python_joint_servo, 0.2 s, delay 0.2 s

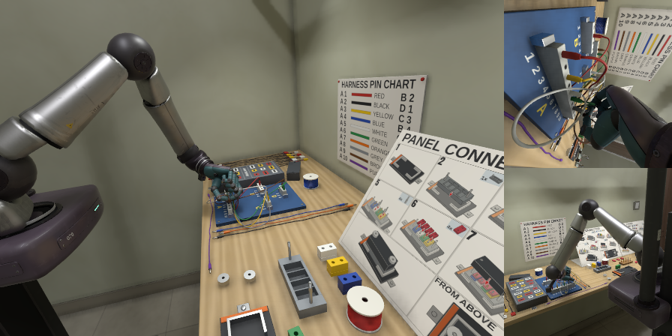R joints -27 58 24 98 -89 84 84, 490 158 64, 0 -83 -56, 100 0 0, 0, tips 19 37 107, 19 53 108, 7 45 63, -10 43 55, -22 42 50. Torso joints 663. Base. Camera 482 -495 405, 13 93 -35, 98 -18 -12
arm.servo_j([-0.466, 1.006, 0.425, 1.705, -1.548, 1.459, 1.469])
arm.gripper.move(0.000)
arm.move_thumb(0.019, 0.037, 0.107)
arm.move_index(0.019, 0.053, 0.108)
arm.move_middle(0.007, 0.045, 0.063)
arm.move_ring(-0.010, 0.043, 0.055)
arm.move_little(-0.022, 0.042, 0.050)
torso.move(0.663)
base.move(0.000, 0.000, 0.000)

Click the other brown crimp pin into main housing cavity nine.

arm.servo_j([-0.475, 1.019, 0.420, 1.708, -1.551, 1.456, 1.489])
arm.move_thumb(0.021, 0.046, 0.102)
arm.move_index(0.020, 0.046, 0.104)
arm.move_ring(-0.010, 0.044, 0.055)
